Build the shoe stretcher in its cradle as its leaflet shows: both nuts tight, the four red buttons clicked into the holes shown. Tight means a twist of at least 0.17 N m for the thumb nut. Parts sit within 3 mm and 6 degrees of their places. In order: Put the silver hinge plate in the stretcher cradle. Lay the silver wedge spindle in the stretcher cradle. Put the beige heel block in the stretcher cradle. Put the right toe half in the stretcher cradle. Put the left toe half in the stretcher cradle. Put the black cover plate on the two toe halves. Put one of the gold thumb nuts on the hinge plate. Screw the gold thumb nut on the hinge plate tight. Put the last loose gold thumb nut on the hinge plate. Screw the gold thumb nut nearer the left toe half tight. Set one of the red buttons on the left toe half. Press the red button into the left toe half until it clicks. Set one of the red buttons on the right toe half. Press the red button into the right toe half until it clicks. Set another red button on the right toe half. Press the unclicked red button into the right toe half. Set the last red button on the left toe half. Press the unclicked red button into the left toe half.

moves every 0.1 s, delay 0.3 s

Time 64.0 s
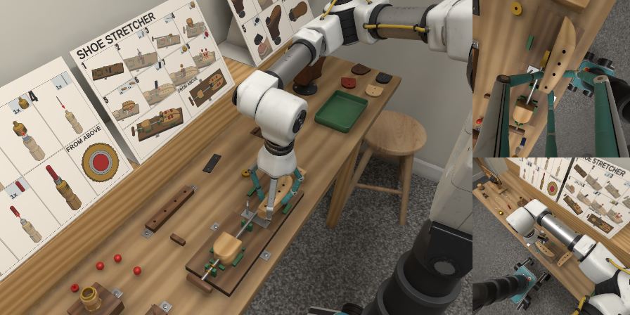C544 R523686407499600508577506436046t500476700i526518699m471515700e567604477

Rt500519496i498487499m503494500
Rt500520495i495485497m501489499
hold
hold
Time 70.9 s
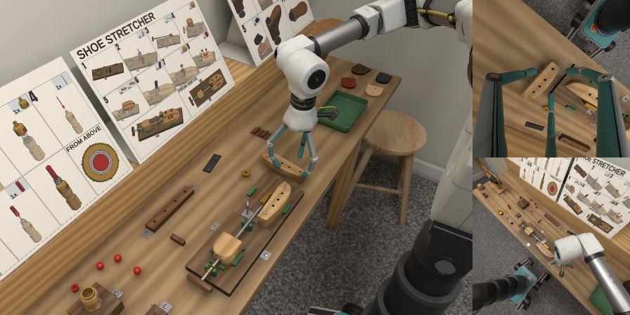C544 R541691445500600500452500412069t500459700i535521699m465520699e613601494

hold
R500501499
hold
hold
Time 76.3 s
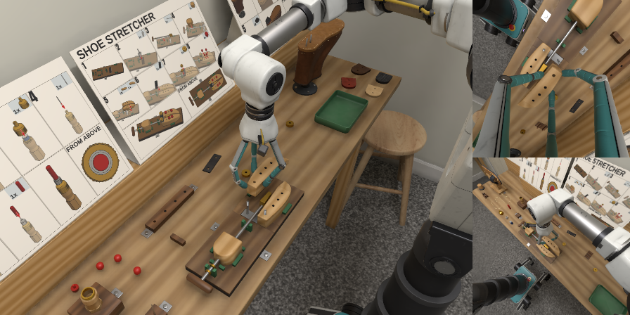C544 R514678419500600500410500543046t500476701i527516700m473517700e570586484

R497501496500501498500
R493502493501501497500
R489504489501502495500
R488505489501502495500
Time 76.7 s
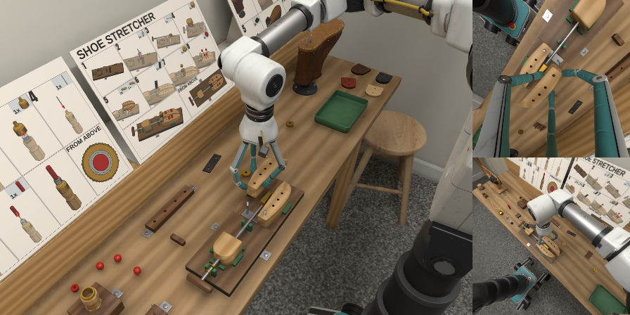C544 R514678419500600500409500542046t500476701i527516700m473517700e570586484

R490505491
R494505494
R498503496501501499500
R500501498
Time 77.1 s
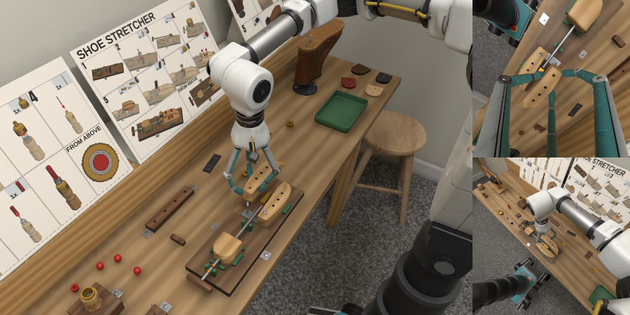C544 R511680416505600501410504544046t500476701i527516700m473517700e565587481

hold
R500499499500500500500
hold
hold
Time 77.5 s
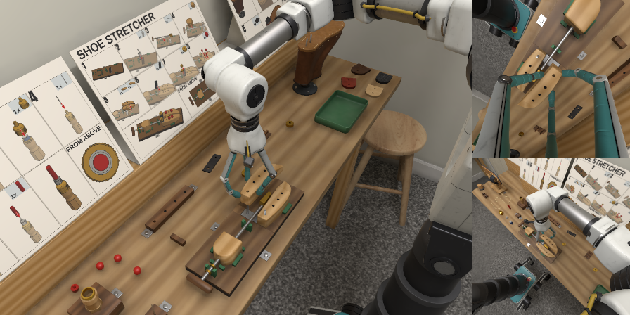C544 R510682415506600501411505545046t500476701i527516700m473517700e562588479

R501500499
R501501499500500501500
R501503499
R500504499
hold
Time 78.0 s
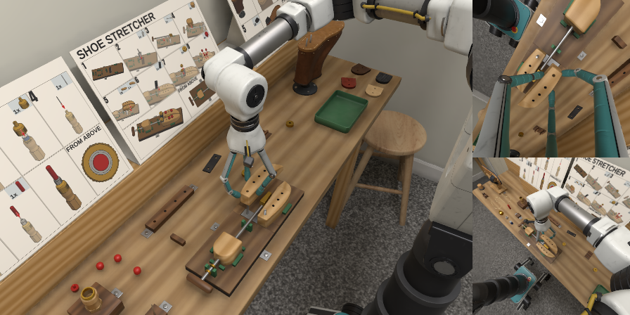C544 R510682415506600501411505545046t500476701i527516700m473517700e563589479

hold
hold
hold
hold
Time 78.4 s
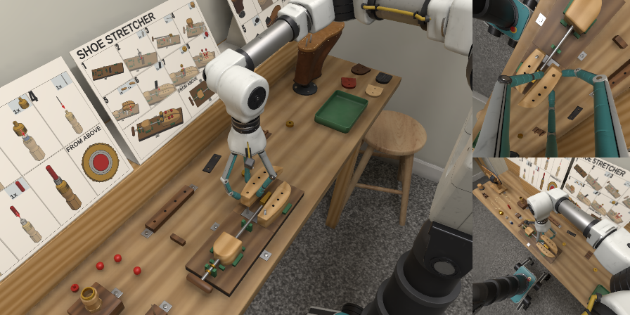C544 R510683415505600501411504545046t500476701i527516700m473517700e563589479

R500501499
R500504499500501499500
R499505499
R499505499
R500503499
R500503499
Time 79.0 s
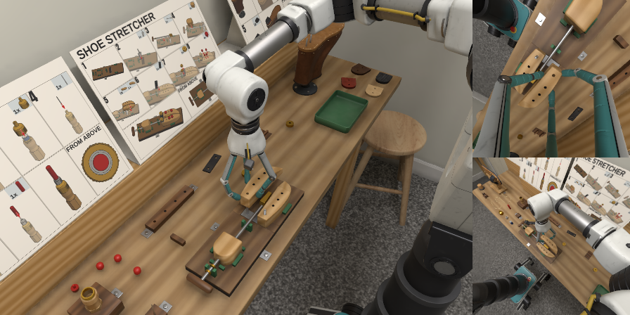C544 R509684415506600500411505545046t500476701i527515700m473517700e563590479

R500503499
R500503500
hold
hold
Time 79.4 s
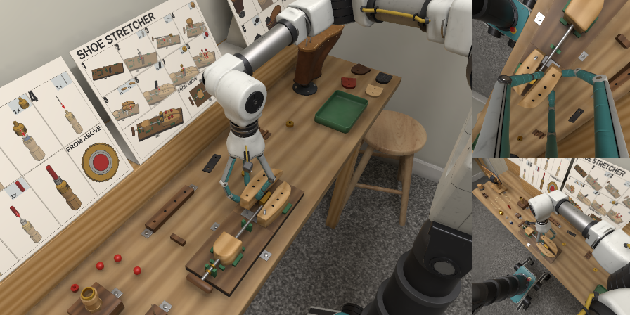C544 R509686415506600500411505545045t500476701i527515700m473517700e563591478

hold
R500502499501500500500
R500505499502501500500
R500508499502501501500
R500510499503501502500
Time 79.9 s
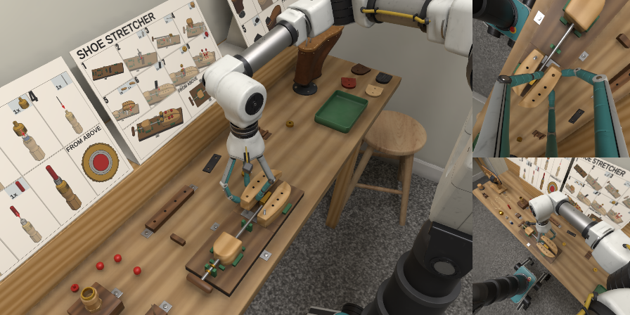C544 R509687415506600500411505545045t500475701i527515700m473517700e563591478

R501511498
R501512498
R501512499501500501500
R500512499
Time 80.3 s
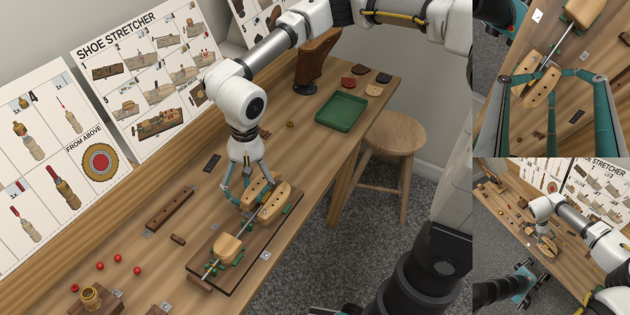C544 R509689416505600502411504546045t500475701i527514700m474517700e562592478

R500508499501500501500
hold
Rt500507498i500503500m498499500
Rt500512496i500504500m497498500
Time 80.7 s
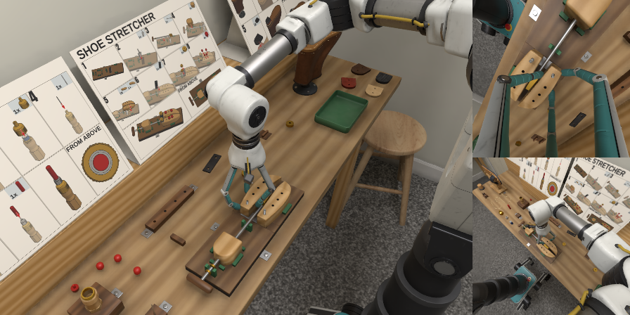C544 R509693415504600503411502546045t500475701i528514700m474517700e562594477

Rt500517494i500506500m495497500
Rt500522493m496495500
Rt500511496i506504500m488502500
Rt500507498i506501500m485504500
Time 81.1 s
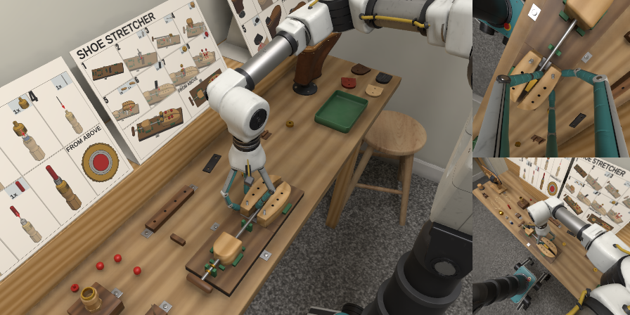C544 R509694415504600504411502546046t500475700i527516699m473518699e562595477

Rt500502500m484504499
Rt500498502m492504499
Rt500495503m504500500
R500500500t500493503m510498501
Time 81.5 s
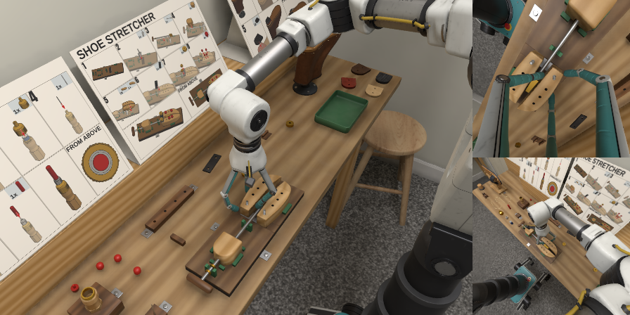C544 R510695415504600504411502546056t500477699i531521699m463521700e562595477

Rt500493502m511497501
hold
Rt500495499
Rt500496498
